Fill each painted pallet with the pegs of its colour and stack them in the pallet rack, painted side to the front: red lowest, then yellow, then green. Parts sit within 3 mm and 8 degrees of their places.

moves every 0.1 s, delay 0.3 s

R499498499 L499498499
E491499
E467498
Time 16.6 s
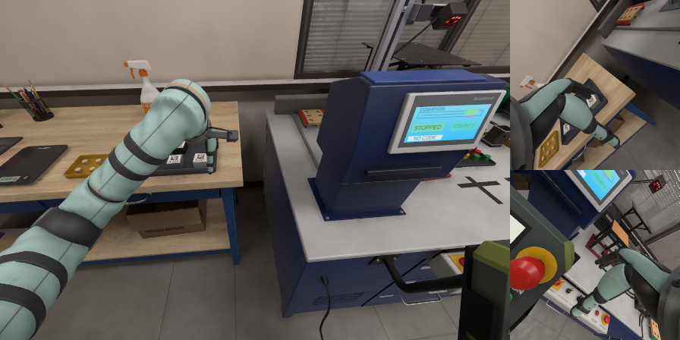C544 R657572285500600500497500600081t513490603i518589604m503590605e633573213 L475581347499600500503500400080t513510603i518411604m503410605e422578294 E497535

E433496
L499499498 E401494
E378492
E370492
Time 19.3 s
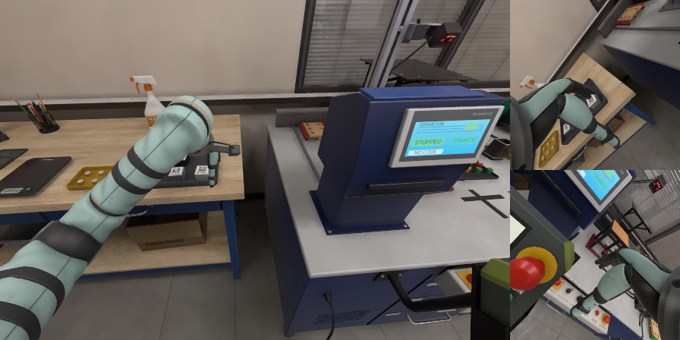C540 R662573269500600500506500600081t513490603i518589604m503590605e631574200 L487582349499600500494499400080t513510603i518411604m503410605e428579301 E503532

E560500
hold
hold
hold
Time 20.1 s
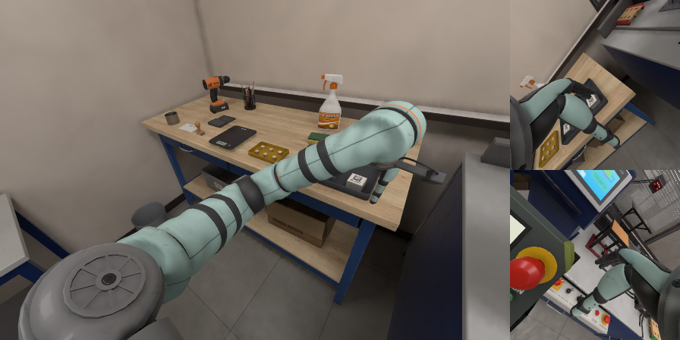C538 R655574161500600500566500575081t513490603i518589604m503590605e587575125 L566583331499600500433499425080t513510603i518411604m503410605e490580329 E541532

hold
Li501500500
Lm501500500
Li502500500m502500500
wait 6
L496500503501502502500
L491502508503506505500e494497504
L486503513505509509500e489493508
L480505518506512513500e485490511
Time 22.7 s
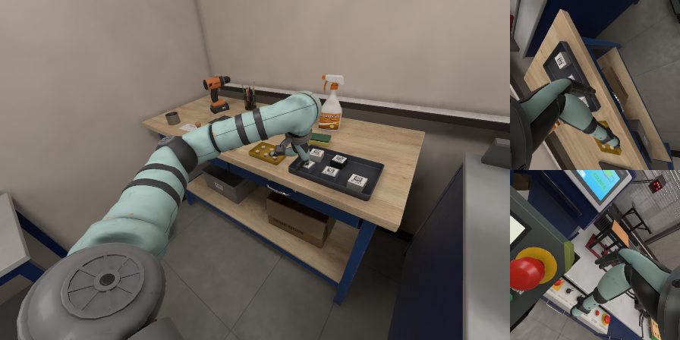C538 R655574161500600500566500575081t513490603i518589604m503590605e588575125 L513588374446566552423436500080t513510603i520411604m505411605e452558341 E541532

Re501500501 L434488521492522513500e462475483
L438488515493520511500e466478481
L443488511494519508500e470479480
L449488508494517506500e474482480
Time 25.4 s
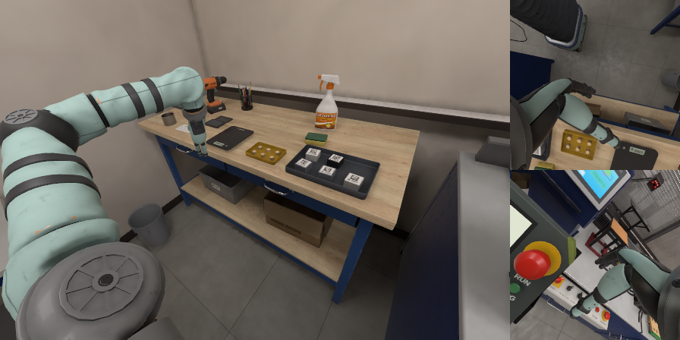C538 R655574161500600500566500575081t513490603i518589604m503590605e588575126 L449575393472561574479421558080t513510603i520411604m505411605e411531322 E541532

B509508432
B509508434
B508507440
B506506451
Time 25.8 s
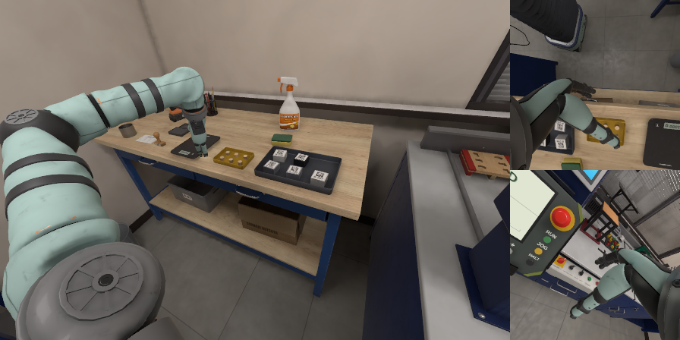C538 R655574161500600500566500575081t513490603i518589604m503590605e588575125 L449576393472562574479421558080t513510603i520411604m505411605e411531321 E541532

B505505464
B503503479
B501501492
B501504493
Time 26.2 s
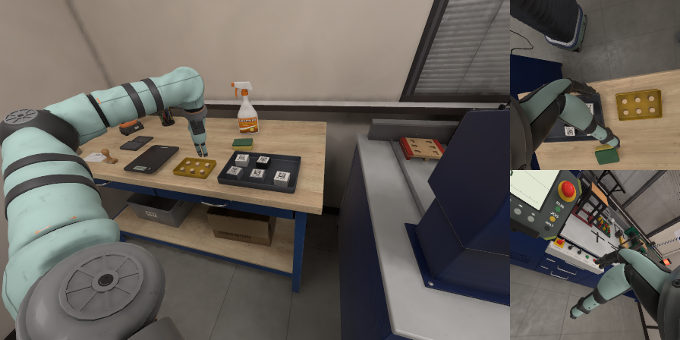C538 R655574161500600500566500575081t513490603i518589604m503590605e588575125 L449576393472562574479421558080t513510603i520411604m505411605e411531321 E541532

B502509485
L498500501 B503515476
B504520468
B506524459
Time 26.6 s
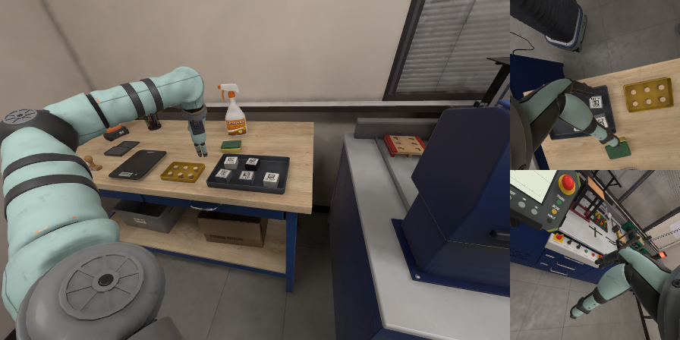C538 R655574161500600500566500575081t513490603i518589604m503590605e588575125 L449575393472561574479421558080t513510603i520411604m505411605e410531322 E541532

B508528451
B509533445
B510536439
B511539433
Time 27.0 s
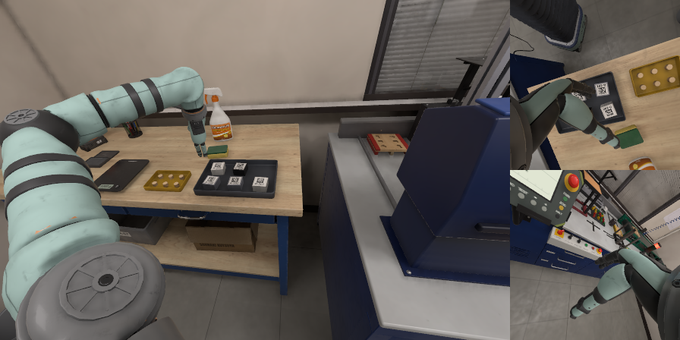C538 R655574161500600500566500575081t513490603i518589604m503590605e588575126 L449576393472562574478421558080t513510603i520411604m505411605e411532322 E541532

B511542428
B512544425
B513545422
B513546421
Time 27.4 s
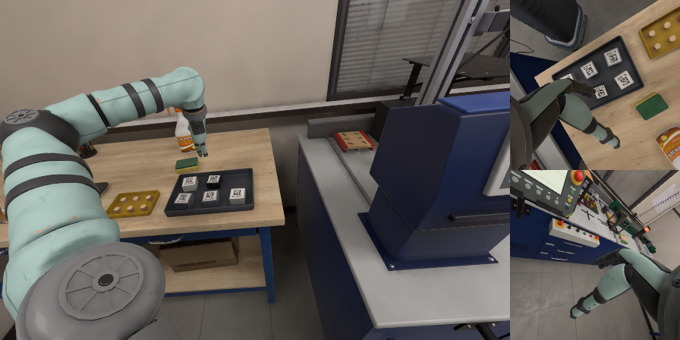C538 R655574161500600500566500575081t513490603i518589604m503590605e588575126 L449575393472561574479421558080t513510603i520411604m505411605e411532322 E541532

B514547420
B514547421
B513546422
B513544423
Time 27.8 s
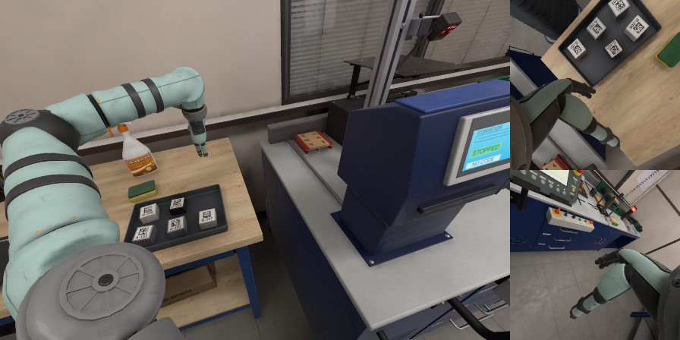C538 R656574161500600500566500575081t513490603i518589604m503590605e589575125 L449576393472562574478421558080t513510603i520411604m505411605e411532322 E541532

B512542427
B511540431
B510537436
B509534442
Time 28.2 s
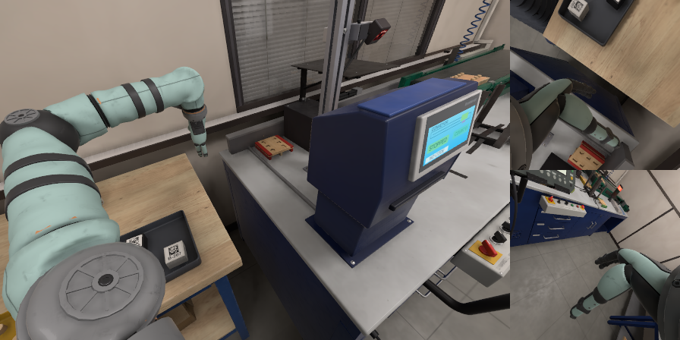C538 R656573161500600500566500575081t513490603i518589604m503590605e589575125 L449576393472562574478421558080t513510603i520411604m505411605e412531321 E541532

B508530449
B507526457
B505521464
B504516472
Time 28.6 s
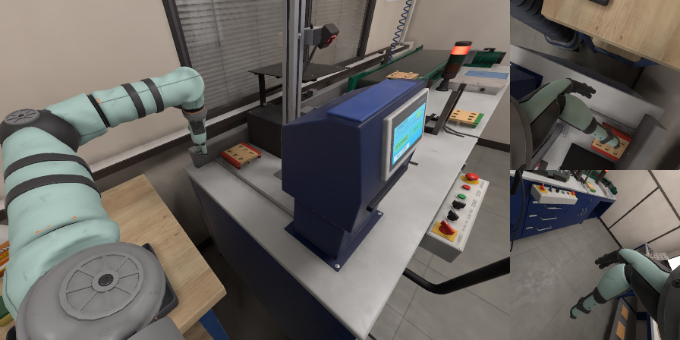C538 R656573161500600500566500575081t513490603i518589604m503590605e589575125 L449576393472562574478421558080t513510603i520411604m505411605e411531321 E541532

B503512481
B501507490
hold
hold
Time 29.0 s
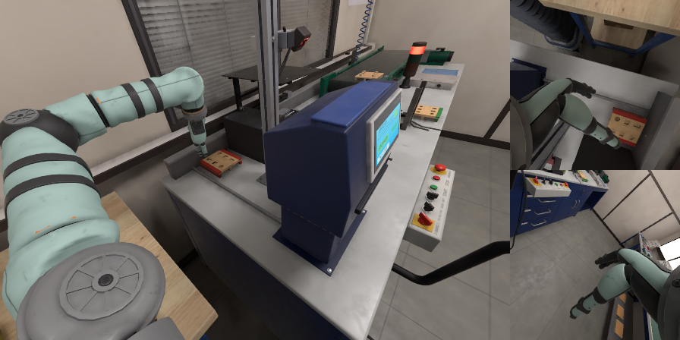C538 R655573160500600500566500575081t513490603i518589604m503590605e589575124 L449576393472562574478421558080t513510603i520411604m505411605e411531321 E541532

hold
hold
hold
hold
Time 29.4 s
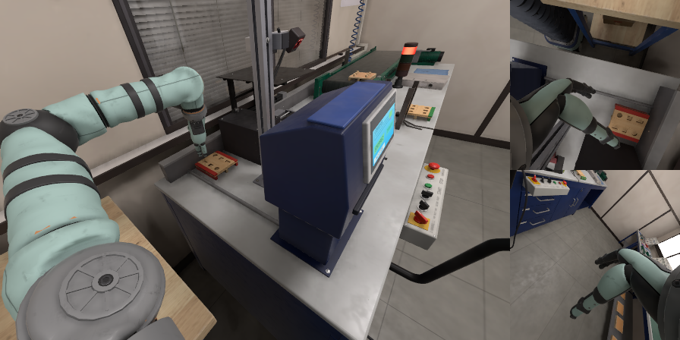C538 R655573161500600500566500575081t513490603i518589604m503590605e588575125 L449576393472562574478421558080t513510603i520411604m505411605e411531321 E541532

hold
hold
hold
R500501499e497496496 L500501499
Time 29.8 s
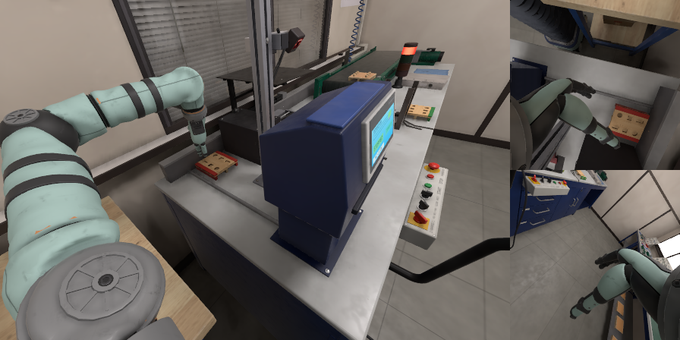C538 R655574161500600500566500575081t513490603i518589604m503590605e588575125 L449576393472562574479421558080t513510603i520411604m505411605e411531321 E541532

R500508500e491491489 L500509500e501510502
R499516501e488493487 L499518501e502518502
R499522501500500500500e490500490 L499523501499500500500e502522502
R500523500e492506494 L500523500e502520501
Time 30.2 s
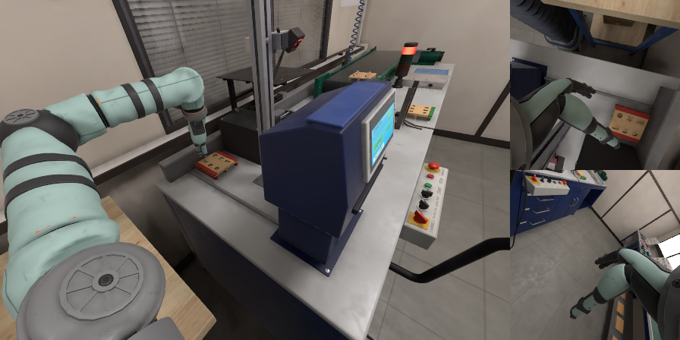C538 R655574160500600500566500575081t513490603i518589604m503590605e587574124 L449576393472561574479421558080t513510603i520411604m505411605e411531321 E541532

R500520499500500500500e493508496 L499520499e501515498
R498514498e494506498 L499513498501500500500e502510496
R497505497501500499500e495500498 L498503497e502503496
Re496498498
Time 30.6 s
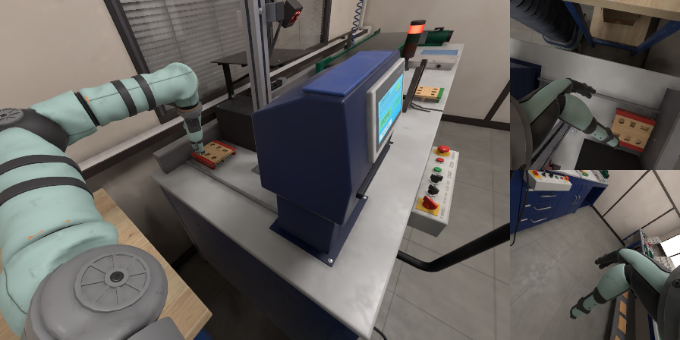C540 R652573157499600499566501575081t513490603i518589604m503590605e579562115 L444576388472562573479422558080t513510603i520411604m505411605e407528316 E541532

hold
R499499499
hold
Lt500499500i500503501m500501500
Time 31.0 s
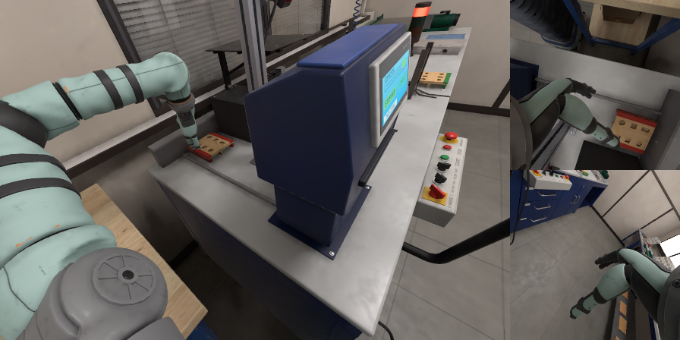C541 R649570154500600500566500575081t513490603i518589604m503590605e575557112 L441572385472561574478421558080t513510603i520411604m505411605e405524312 E541532

L500505505t500494501i500509501m500507500
L501513512t500489501i500514501m500512500
L502523521t500485501i500512500m500512500
L503532529t500487500i500510500m500512500
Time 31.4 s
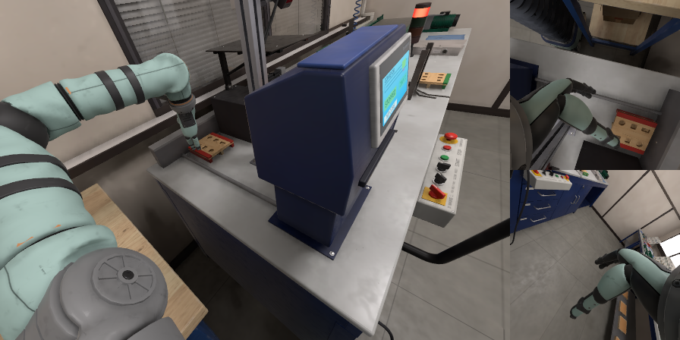C541 R650570154500600500566500575081t513490603i518589604m503590605e575557112 L441572385472562574478421558080t513509604i520413605m505411605e405524312 E541532

L504537534501501499500t500489500i500511500m500512500
L504539536t500488500i500511500m500512500
L504539535t500498500i500500499m500503500
L505536532t501486498i500505499m500505499
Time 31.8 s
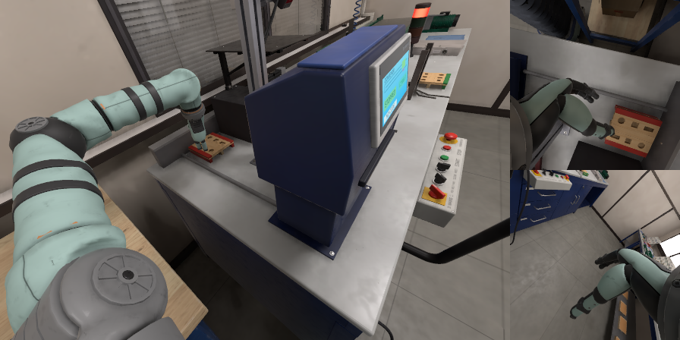C541 R650570154500600500566500575081t513490603i518589604m503590605e575557112 L443584396472562573478422558053t513494605i520429606m505427605e409535320 E541532

L504529526t500499500i500504500m500503500
L502520518t500497500m500505500
L501511510t500492499i500504500m500505499
Lt500501500i500501500m500501500
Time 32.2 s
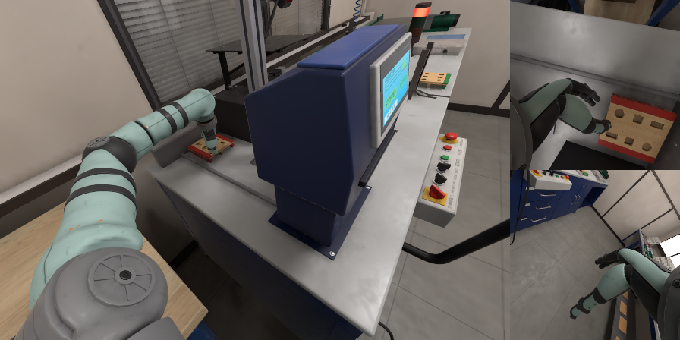C541 R649570154500600500566500575081t513490603i518589604m503590605e575557112 L445601411473563573478422559034t513483604i520436605m505435605e419552329 E541532

Lt500501500m500500501
Li500499500m500500501
hold
L499505501
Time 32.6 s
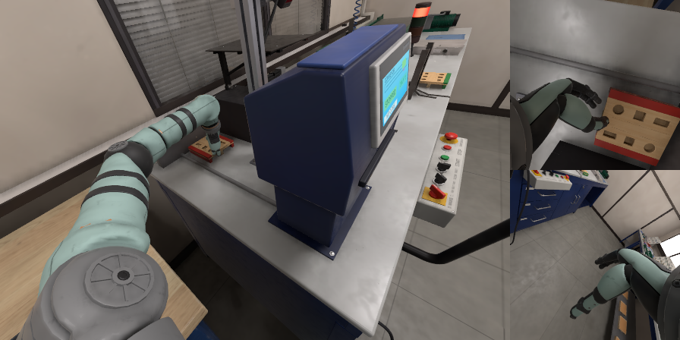C541 R649570154500600500566500575081t513490603i518589604m503590605e575557112 L445606415473562574478421558028t513480604i520440605m505439605e425557332 E541532

L498514504
L497521505
L497523505
L497517507
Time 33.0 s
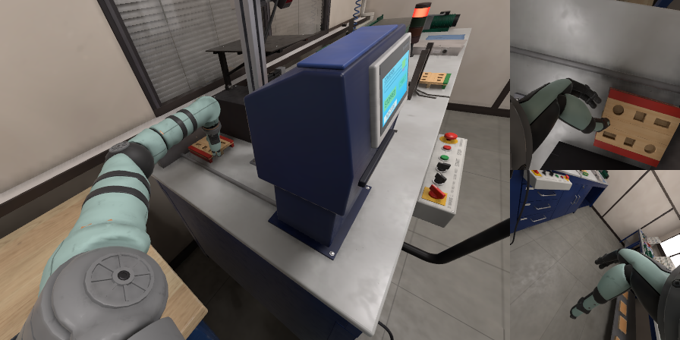C541 R649570154500600500566500575081t513490603i518589604m503590605e575557112 L445608416473562574478421558030t513482604i520440605m505440606e425558332 E541532

L496508508
L494502512
L493499517
L495498512
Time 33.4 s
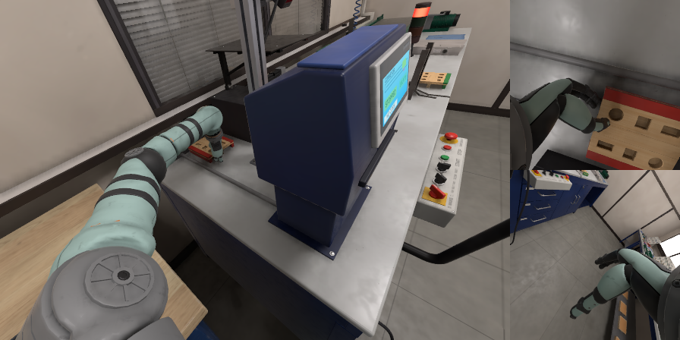C541 R649570154500600500566500575081t513490603i518589604m503590605e575557112 L444617419473562574478421558030t513482604i520439605m505440606e430563333 E541532

hold
L499498500m500499500
hold
hold
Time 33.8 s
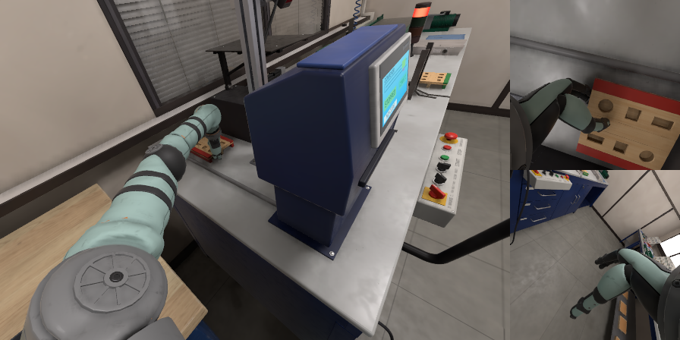C541 R649570154500600500566500575081t513490603i518589604m503590605e574557112 L442617424473562574478422558030t513482604i520439605m505440605e440564336 E541532

L500497498506500503500m500502500
L501495496512500505500t500496500m500505500
L500495495515500505500m500505500
L500495494516500505500t500496500m500506500
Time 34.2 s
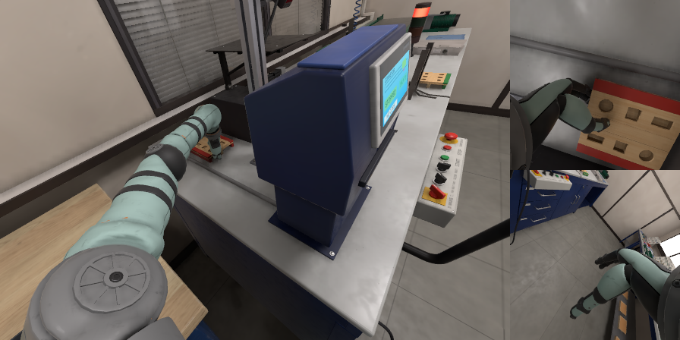C541 R649570154500600500566500575081t513490603i518589604m503590605e575557112 L442617425472560575479420557030t513482604i520439605m505439605e441564336 E541532

L501495494516500506500t500497500m500500499
L502495495516501506500t499497500i500499500m500499499
L502495496514501505500t499497500
L501495497512500504500t500497500
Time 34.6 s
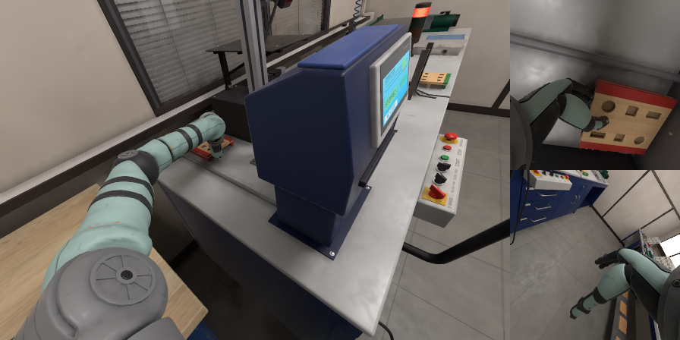C541 R649570154500600500566500575081t513490603i518589604m503590605e575557112 L442615423467539586486408536024t513478604i520439605m505444606e426563332 E541532

L500497498507500502500t500497500
Lt500497500m500501500
L499498499t500497500
Lt500497500
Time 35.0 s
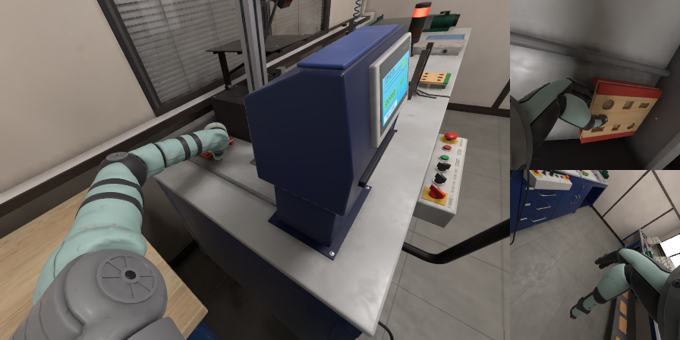C541 R649570154500600500566500575081t513490603i518589604m503590605e575557112 L443613422466518592493402517022t513474604i520438605m505441605e420562329 E541532

Lt500497500
Lt500497500
Lt500497500
Lt500497500
Lt500497500
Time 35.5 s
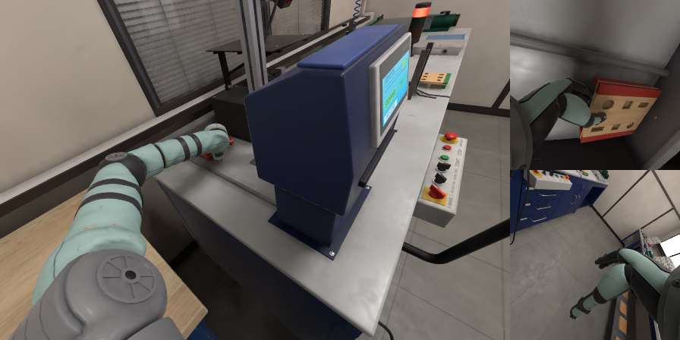C541 R649570154500600500566500575081t513490603i518589604m503590605e575557112 L443613422466518592493402517018t513470604i520438605m505441606e420562329 E541532

L500498499501500500500t500497500
Lt500497500
L499499499500500500500t500497500
Lt500496498i500503499m500504498
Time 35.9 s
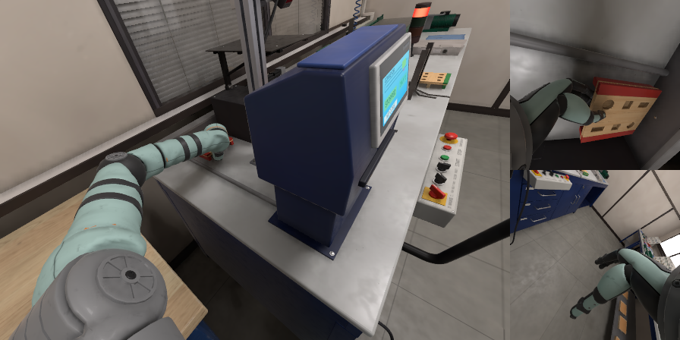C541 R649570154500600500566500575081t513490603i518589604m503590605e575557112 L443613422466518592493402517014t513467604i520438605m505441606e420562329 E541532

Lt501486493i499508498m500510496
Lt503477487i499514497m499515494
Lt504475484i498514496m499516493
Lt503476485
hold
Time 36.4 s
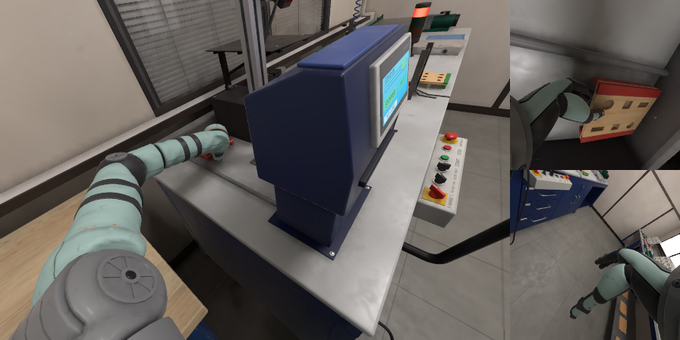C541 R649570154500600500566500575081t513490603i518589604m503590605e575557112 L443613422466517592494402516008t513462603i520441604m506442605e420562329 E541532

Lm499516494
hold
L500494496503500501500
L502485489508500503500
L502477483513500505500
L501471478515501505500
L497466475514502505500
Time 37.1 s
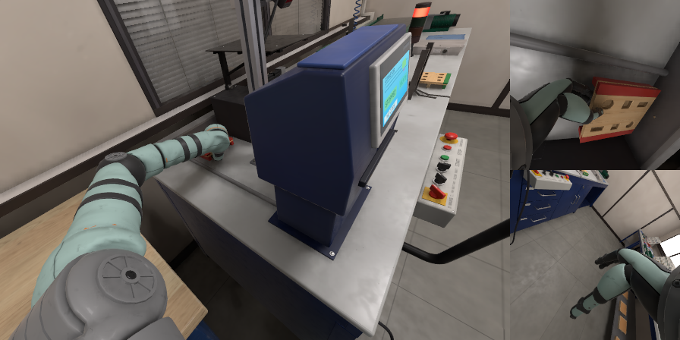C541 R649570154500600500566500575081t513490603i518589604m503590605e575557111 L443612421466516593494401515006t513461602i519442604m505443605e419561329 E541532

L489461472510503503500
L482457468506505502500
L477453464502507501500
L475452463500508500500e495420459
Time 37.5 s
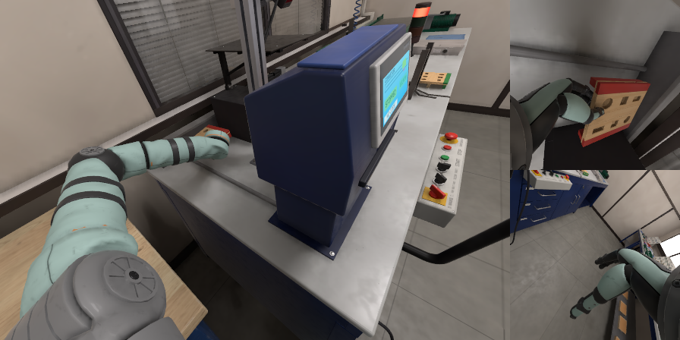C541 R649570154500600500566500575081t513490603i518589604m503590605e575557112 L443600412467495594502400495006t514462603i519442604m505445604e411553325 E541532

L475453464500508500500e504425453
L476458468500506500500e507440453
L482467475500504501500t500475485m500512495
L487478485500503501500
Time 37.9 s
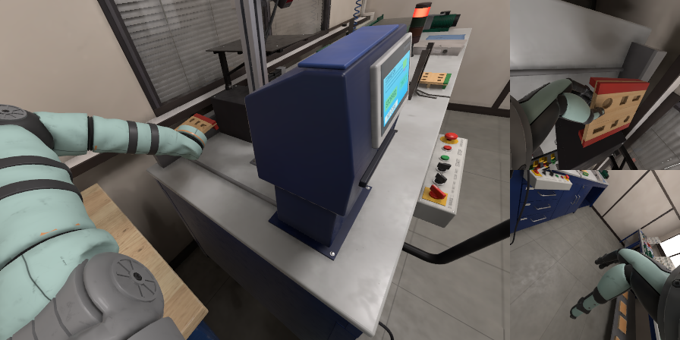C541 R650570154500600500566500575081t513490603i518589604m503590605e575557112 L435581398477490597502401490006t515462603i518442604m505445604e405522310 E541532

L493489494
hold
hold
hold
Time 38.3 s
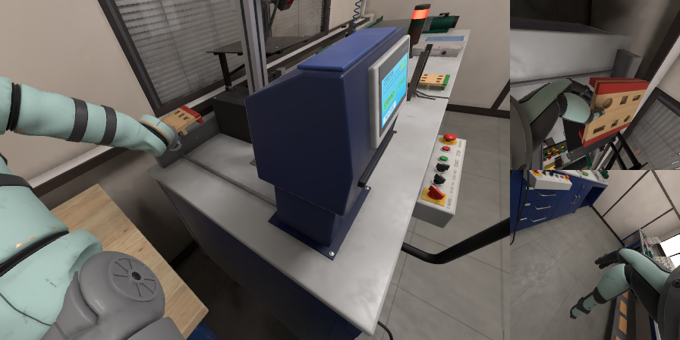C541 R650571155500600500566500575081t513490603i518589604m503590605e575558112 L428567387485490598502401490006t514462603i518442604m505445604e408503294 E541532

hold
hold
L499498499501500500500
hold
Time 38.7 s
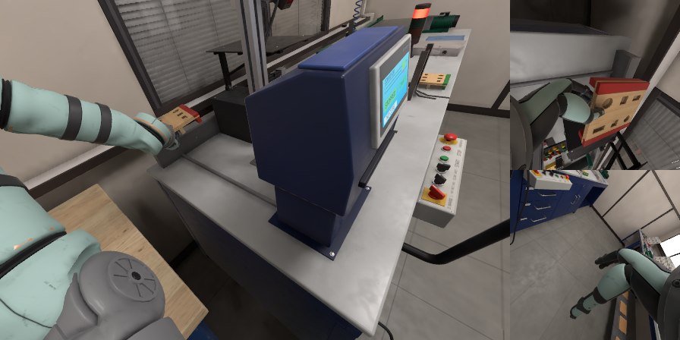C541 R650570154500600500566500575081t513490603i518589604m503590605e575558112 L427567387485490598502400490006t514462603i518442604m505445604e408502293 E541532

hold
Lt499475486i500513497
L499497499 B500496504
B499491509
L501497498 B498486514
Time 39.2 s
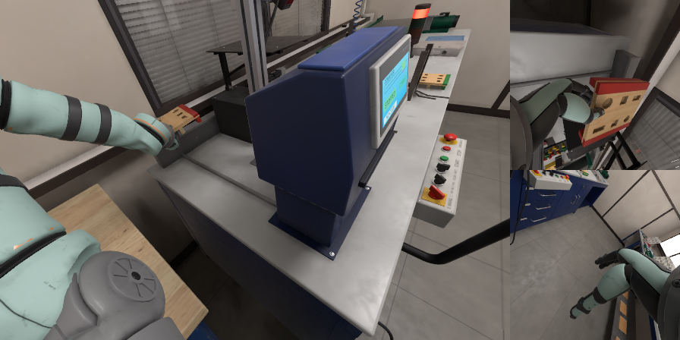C541 R650570154500600500566500575081t513490603i518589604m503590605e575558112 L427567387485490598502401490006t514462603i518442604m505445604e408502293 E541532

Lt501473484i499510497 B498481518
B497476523
B497471529
B497466534
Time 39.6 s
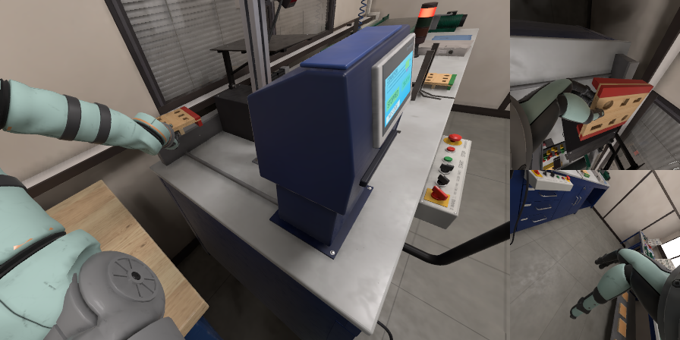C541 R650570154500600500566500575081t513490603i518589604m503590605e576558111 L427567387485490598501401490006t512463604i520444604m506445604e408502292 E541532

B496462537
B496458541
B496454546
B495449550
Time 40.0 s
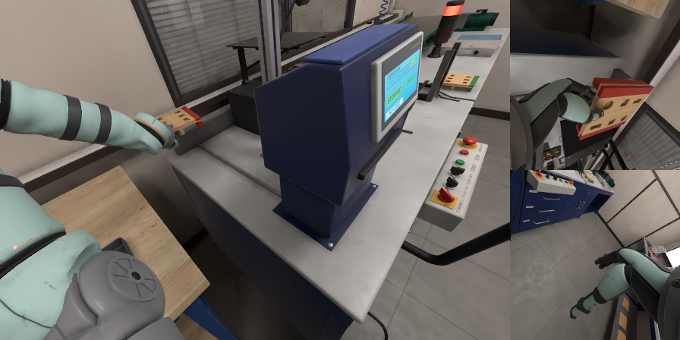C541 R650570154500600500566500575081t513490603i518589604m503590605e576558112 L427567387485490598501401490006t512463603i520444604m506444604e409502292 E541532

B495446553
B496442557
B496440559
B495437562
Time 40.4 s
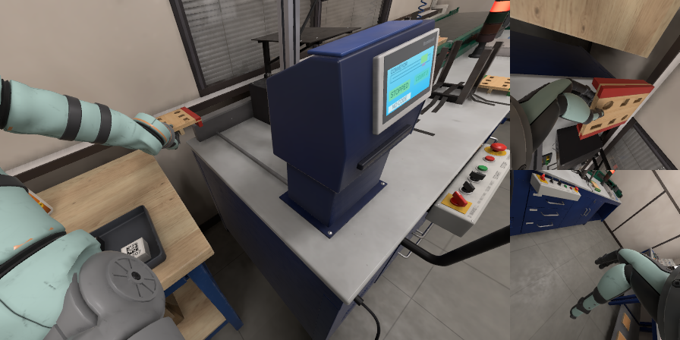C541 R650570154500600500566500575081t513490603i518589604m503590605e576558112 L427567387485490598501401490006t512463603i520444604m506444604e408502292 E541532

B495434565
B495432567
B495431568
Lt503473484 B495429569
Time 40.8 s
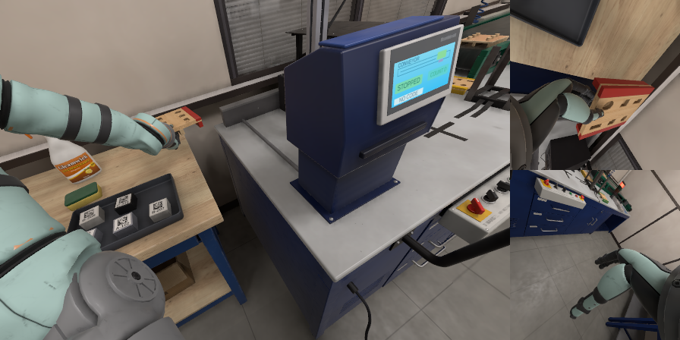C541 R650570154500600500566500575081t513490603i518589604m503590605e575558112 L427567387485490598502401490006t512463603i520444604m506444604e408502293 E541532

B496428571
B496428572
B495427572
B495427571
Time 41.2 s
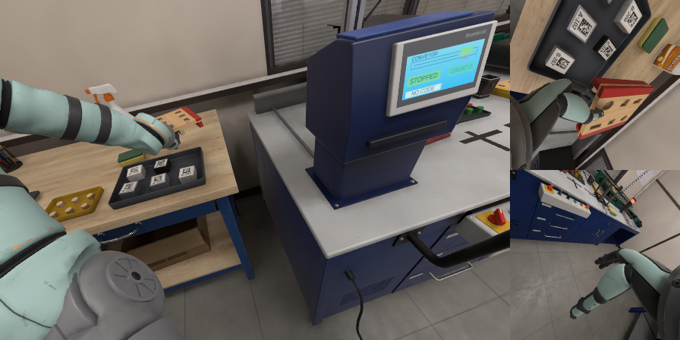C541 R650570155500600500566500575081t513490603i518589604m503590605e576558112 L427567387485490598501401490006t512463603i520444604m506444604e409502293 E541532

B495427571
B495429570
B495430569
B496432567
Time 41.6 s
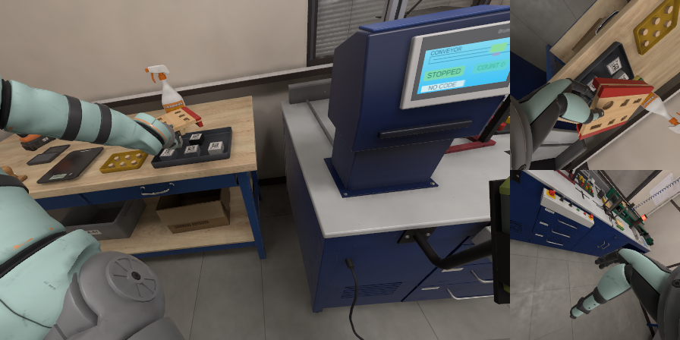C541 R650570155500600500566500575081t513490603i518589604m503590605e576558112 L427567387485490598502401490006t512463603i520444604m506444604e408502293 E541532

B496433566
B495435564
B495438561
B496441558
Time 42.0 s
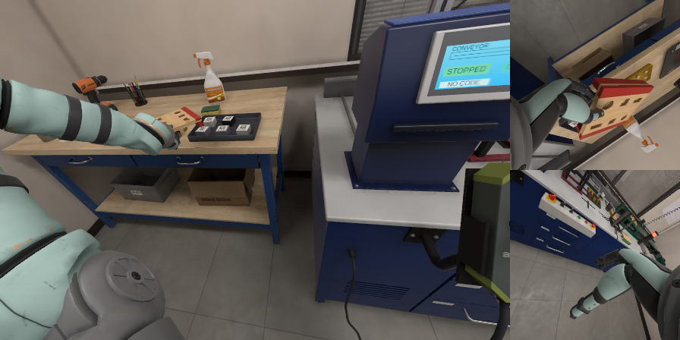C541 R650571155500600500566500575081t513490603i518589604m503590605e575558113 L427566387485489598502401490006t512463603i520444604m506444604e408502294 E541532

B496444555
B495447552
B496451548
B496455544
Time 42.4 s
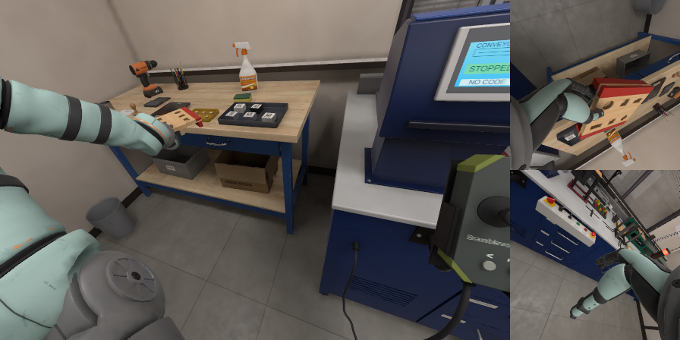C541 R650571155500600500566500575081t513490603i518589604m503590605e575558113 L427566387485489598502401490006t512463603i520444604m506444604e408502294 E541532

Lt504473484 B496460540
B497464536
B497468531
B497474526
